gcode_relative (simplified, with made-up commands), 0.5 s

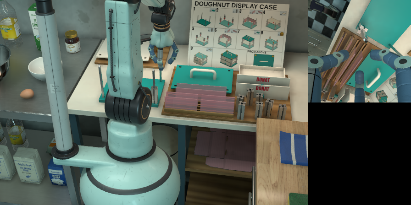R 314 -51 205, 3 1 -100, 100 1 3, 43, tips 0 -30 147, 26 15 147, -26 15 147. Base. Camera -1046 -285 1088, 77 16 -61, 17 -98 -3

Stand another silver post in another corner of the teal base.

G91 G1 X9.8 Y-93.5 Z-17.7 A-0.2 B0.4 C3.2 S42.7
M100 (thumb) 0.0 1.0 -0.1
